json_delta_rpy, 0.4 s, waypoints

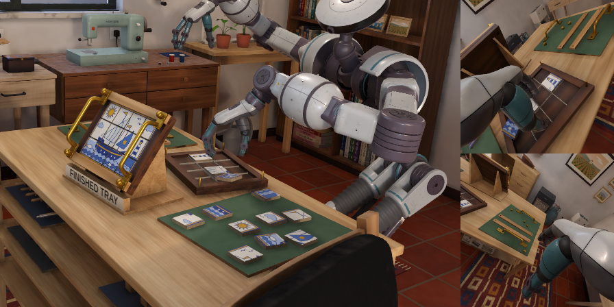R 559 -430 294, 0 0 -100, 98 21 0, 119, tips 21 -14 152, 30 130 154, 6 130 155. L 635 144 72, -1 1 -100, -96 28 1, 67, tips 21 -14 153, 30 -101 155, 5 -101 154. Base. Camera 1341 1846 693, -37 -87 -32, -93 36 8

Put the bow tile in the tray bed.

{"right": {"position": {"x": 0.1, "y": 0.1, "z": 0.0}, "rotation": {"roll": -0.1, "pitch": 0.0, "yaw": 0.0}, "thumb": {"thumb_x": 0.0, "thumb_y": 0.1, "thumb_z": 0.0}, "index": {"index_x": 0.0, "index_y": -0.1, "index_z": 0.0}}, "left": {"position": {"x": 5.4, "y": 19.1, "z": -0.5}, "rotation": {"roll": -2.1, "pitch": 1.1, "yaw": -25.4}, "grip": 0.57, "thumb": {"thumb_x": 0.1, "thumb_y": 0.5, "thumb_z": -0.2}, "index": {"index_x": 0.0, "index_y": -0.2, "index_z": 0.0}, "middle": {"middle_x": 0.0, "middle_y": -0.1, "middle_z": -0.1}}, "base": {"forward": 0.0, "left": -0.1, "turn_left": 0.0}}
